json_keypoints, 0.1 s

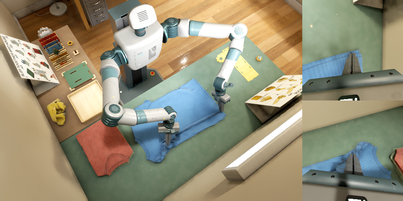R 681 -199 99, 44 -27 -86, -51 -86 1, 3. L 696 281 34, 50 0 -87, 87 0 50, 2. Base. Camera 794 -418 1452, -29 20 -94, 55 83 1
{"right": {"points": [628.3, -167.1, 201.6, 687.0, -189.4, 98.7, 675.5, -208.9, 98.9]}, "left": {"points": [636.2, 281.3, 138.1, 705.7, 280.9, 39.6, 686.2, 280.9, 28.4]}, "base": [0.0, 0.0, 0.000]}

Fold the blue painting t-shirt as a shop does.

{"right": {"points": [676.8, -168.1, 221.1, 732.1, -188.5, 116.0, 721.4, -206.6, 116.0]}, "left": {"points": [637.9, 281.9, 140.4, 706.8, 281.6, 41.6, 688.7, 281.6, 31.3]}}
